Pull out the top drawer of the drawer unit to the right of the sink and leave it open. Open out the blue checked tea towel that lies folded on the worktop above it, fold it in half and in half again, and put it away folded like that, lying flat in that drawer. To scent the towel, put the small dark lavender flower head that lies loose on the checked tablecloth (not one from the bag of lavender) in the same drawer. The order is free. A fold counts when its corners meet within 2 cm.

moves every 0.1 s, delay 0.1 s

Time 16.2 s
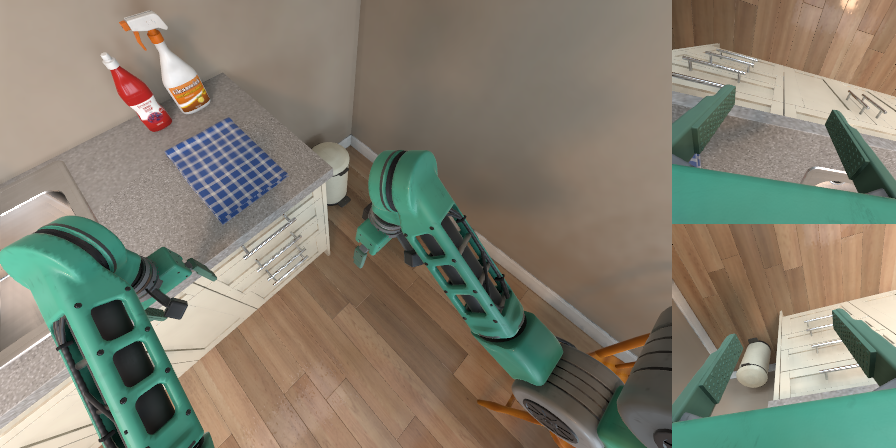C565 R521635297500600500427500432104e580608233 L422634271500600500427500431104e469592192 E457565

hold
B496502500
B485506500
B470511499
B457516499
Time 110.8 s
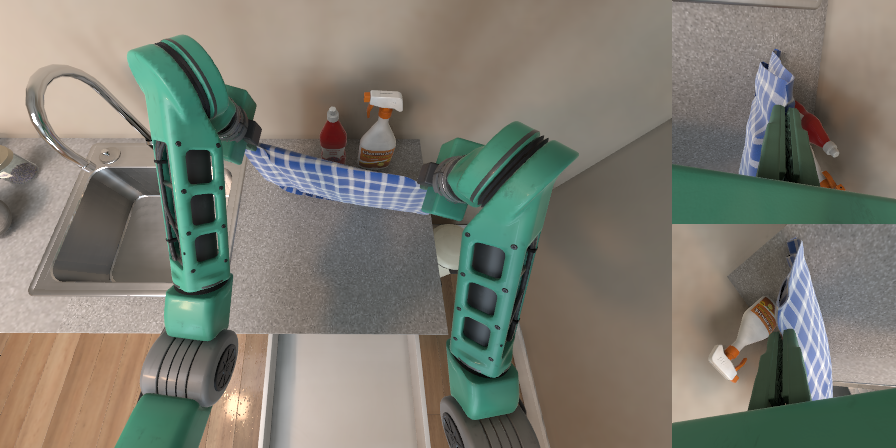C569 R541615310500589546473545415002e554618205 L454615333500592539526462589002e444612229 E500569

R492532470498500500500 L491531470498500500500
R492531470 L492532470
R492531471 L492530471
R491532470499500500500 L492532470499500500500
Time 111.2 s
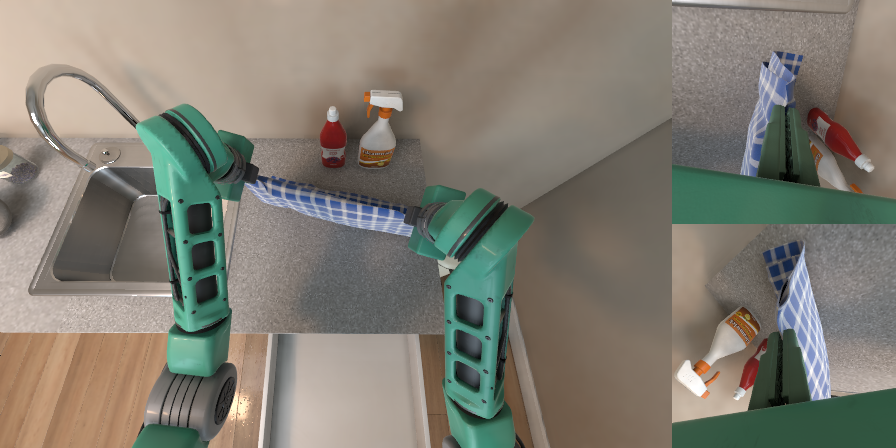C569 R538627297500589545473544414002e556624190 L450628321500593538526463589002e442621215 E500569

R492532470498500500500 L492531470498500500500
R492531471 L492531470
R492531471498500500500 L492531470
R492531470 L491532470499500500500
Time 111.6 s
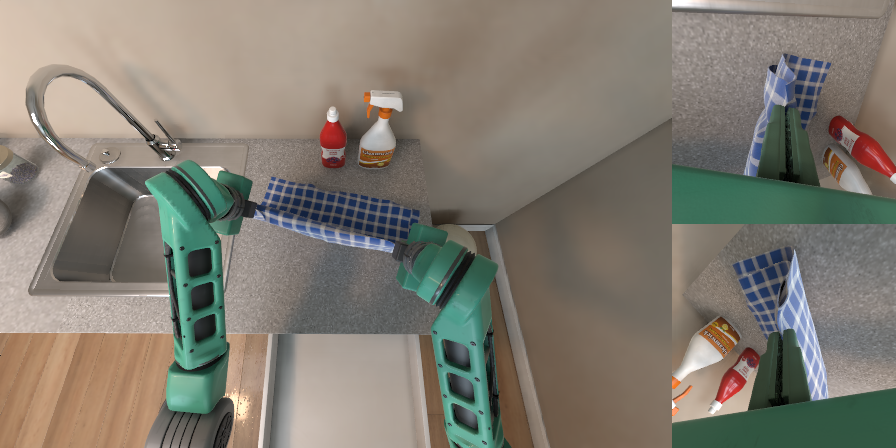C569 R535640285500590544473542413002e560626176 L447640309500593537526465590002e440627201 E500569

R492531470498500500500 L491531470498500500500
R492531470 L491531470
R492531470498500500500 L492531470498500501500
R492531470e520490473 L492531470e499504479
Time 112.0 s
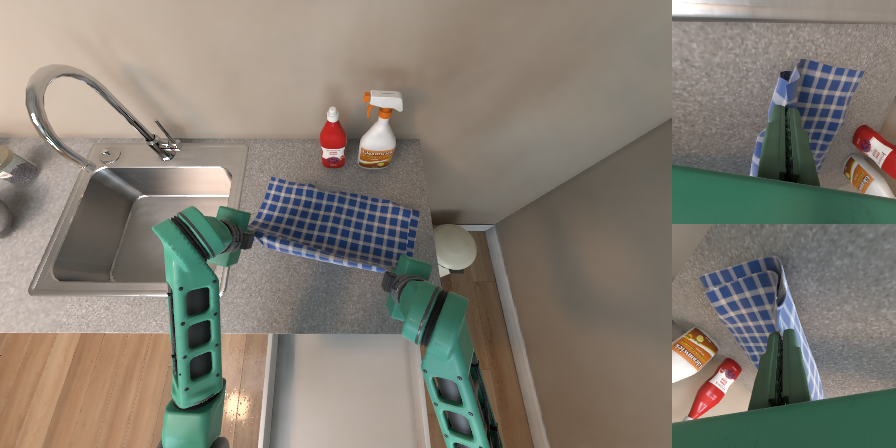C569 R531653273500591542473540412002e567626163 L443653296501594535526466590002e439630185 E500569

R492531470498500500500e513493484 L492530470498499500500e499500463
R492531470498499500500e521495480 L492530470
R491528471e521496484 L492529470499500500500
R493526473498500500500 L493525474e501497470
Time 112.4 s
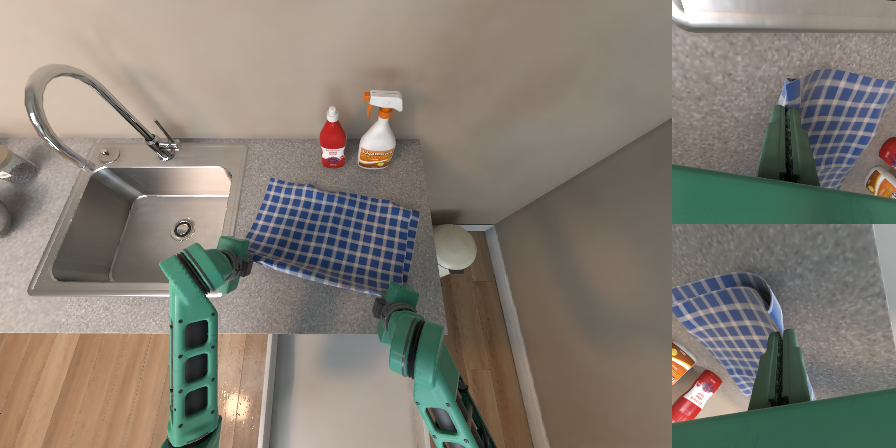C569 R528665261500592539474538411002e576623155 L440665284500595532526469591002e439630171 E500569

R494519478 L493519478499500500500
R494515480e517498494 L493515480e501494486
R494514479 L495513480e502495478
R495511481 L495511480
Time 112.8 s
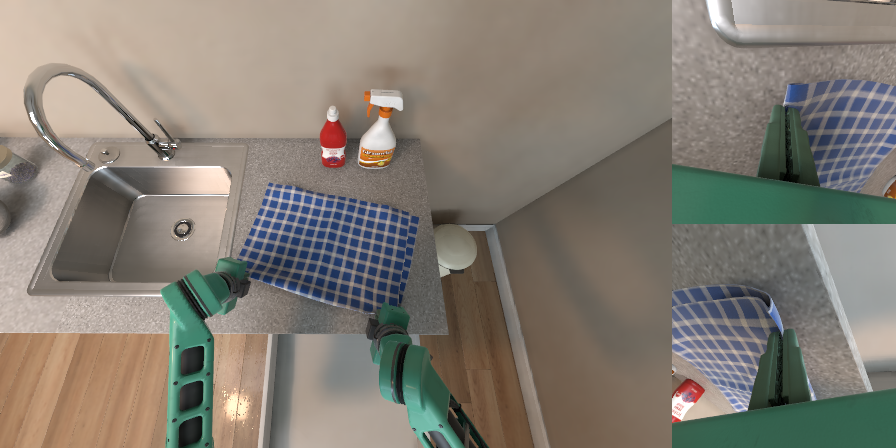C569 R525672252501593538473537411002e583621153 L438672275500595531526470592002e440628161 E500569

R496506487 L497507487
R499503495 L499504495
hold
hold
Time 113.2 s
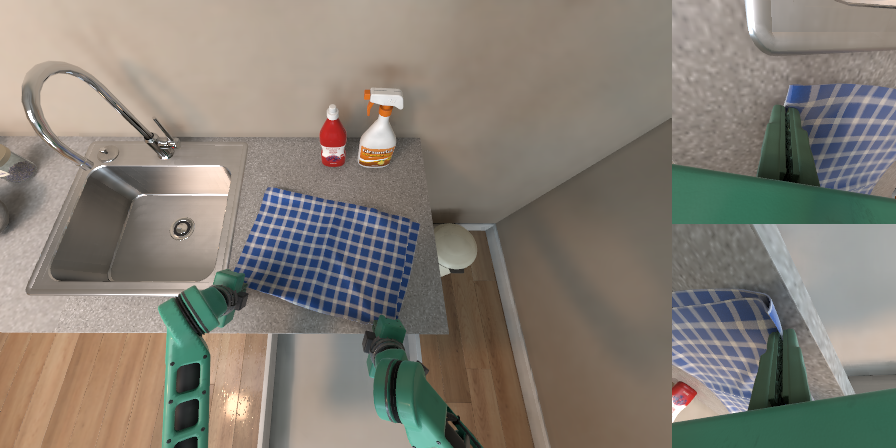C569 R524674247501593538473537411002e586619152 L437674271500595532526469592002e441626157 E500569

hold
hold
hold
R502489509 L502489510
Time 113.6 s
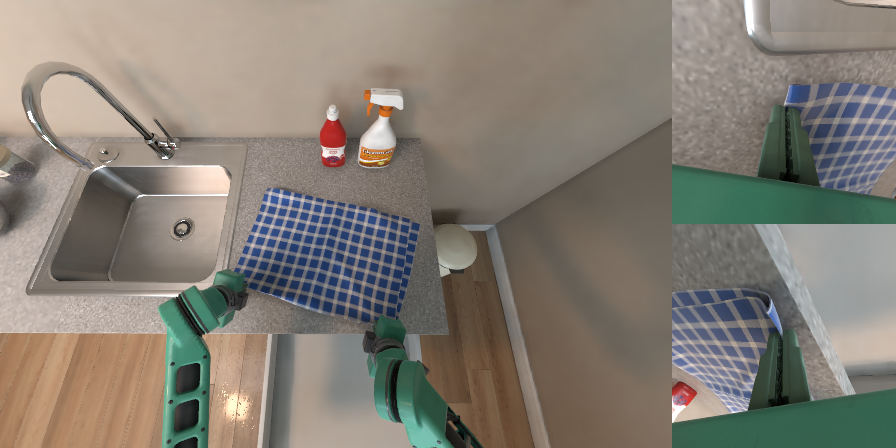C569 R524674247501593538473536411002e586619152 L437674271500595531526470592002e441626157 E500569

R505478518 L505478519
R506471525 L506470527
R507471525500499500500e476511509 L507472526e498502519
R508469528501499500500 L508469529501500500500e498502537
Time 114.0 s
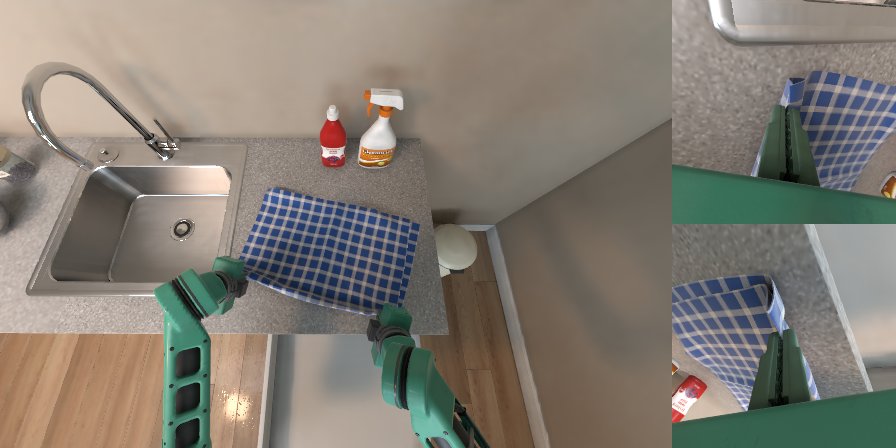C569 R527664256500593538474536411002e578622154 L439664279500595532526469591002e439628167 E500569

R509465533502500500500 L509466532e499503543
R510463536 L509462537501500500500
R510462536502500500500 L509462536501500500500
R509463534 L509463534502500500500
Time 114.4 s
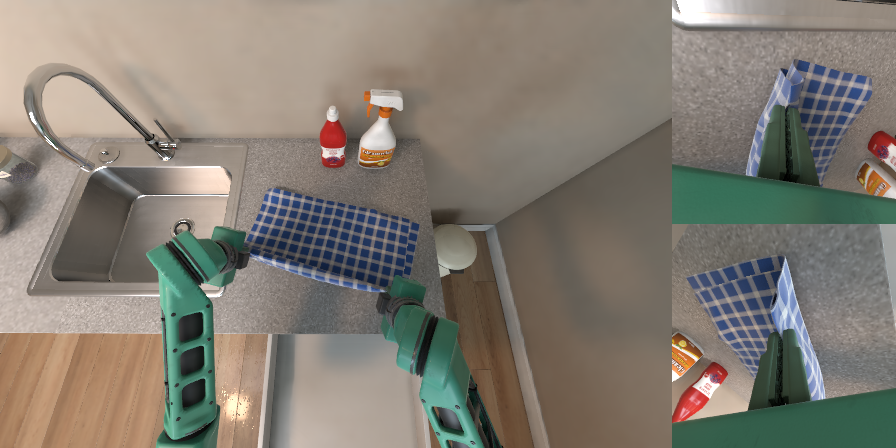C569 R530650269499592540474538411002e567626164 L443650293500594533526468591002e439628185 E500569

R509462535502500500500 L510462535
R510462536502501499500 L510463535502500500500
R510463535502501499500 L510462536
R509462535502500500500 L509462536502500500500
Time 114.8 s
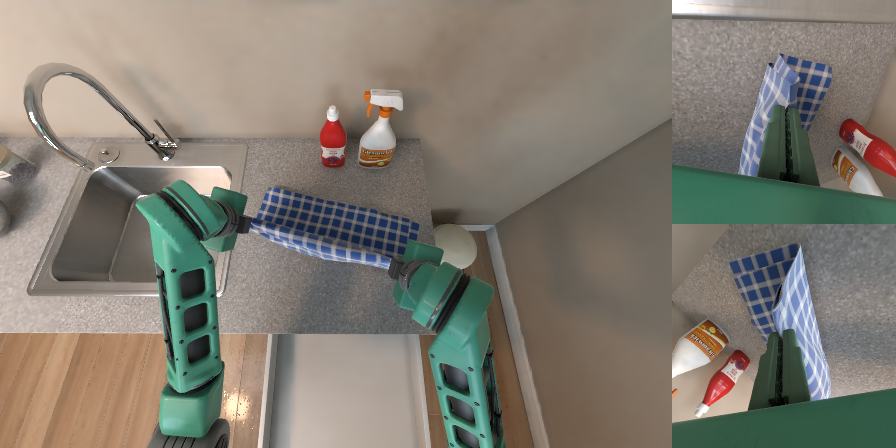C569 R534635284500591542474541413002e559626180 L447635307500594535526466590002e441624203 E500569

R510463536502500500500 L509462536
R510463536503500500500 L510463535502500500500
R510463535 L510463535502500500500
R510462535502500500500 L510463536502500500500
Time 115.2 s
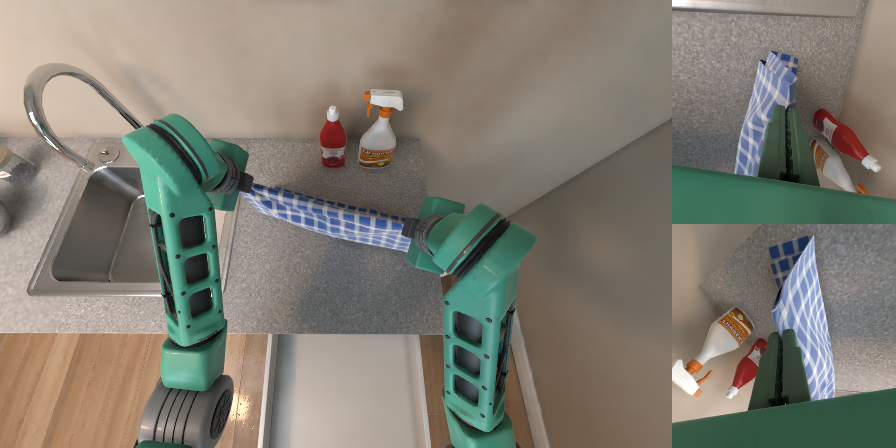C569 R538620298500589545474543414002e555622197 L451620322500593537526464590002e443615221 E500569

R510462536502500500500 L509462536502500500500
R509462536503500500500 L509462536502500500500
R509463536 L510463535502500500500
R510464536502500500500 L510464536502501500500
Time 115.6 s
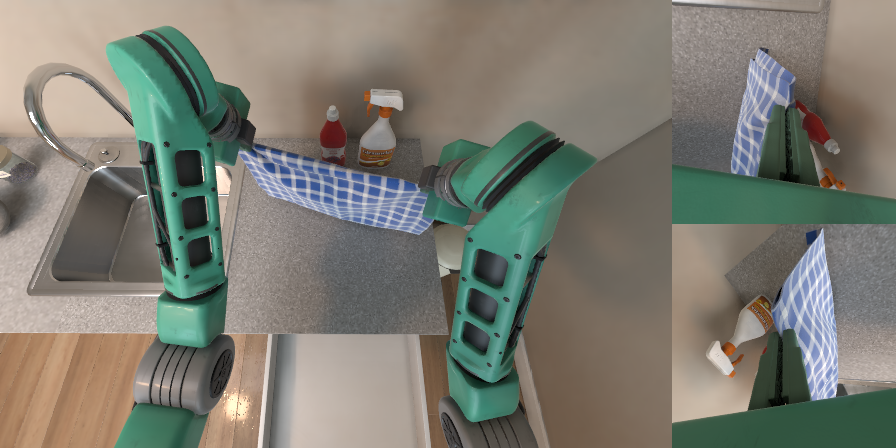C569 R542605313500588547474545415002e553613215 L454605336500592539526462589002e445603236 E500569

R510464536503500500500 L510464536503501500500
R509468533 L509467533
R508472530 L508473530
R507478527501500500500 L507479527
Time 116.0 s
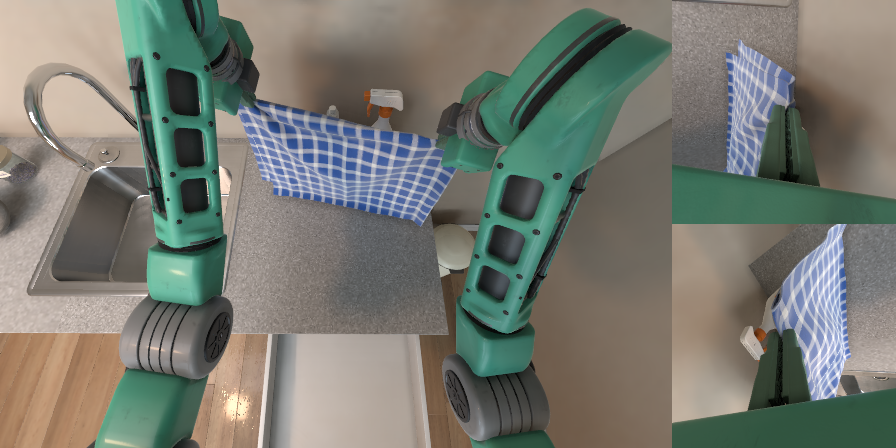C569 R546591327500587549474547416002e553603229 L458592350500591541527460588002e448589248 E500569

R507483524502500500500 L506483525
R507488524 L506488524502500500500
R506491524 L507491523
R505494516 L505495516
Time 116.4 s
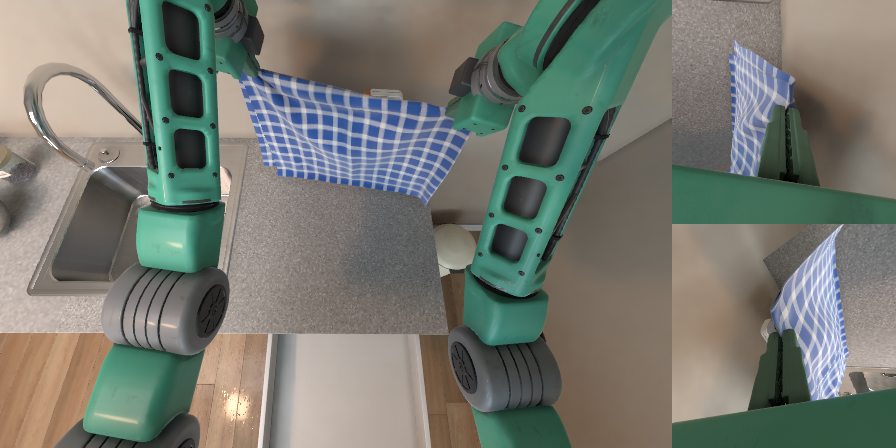C569 R548586337500587550474548416002e553597237 L461586360500591542527460587002e449580255 E500569

R502498506
hold
hold
hold
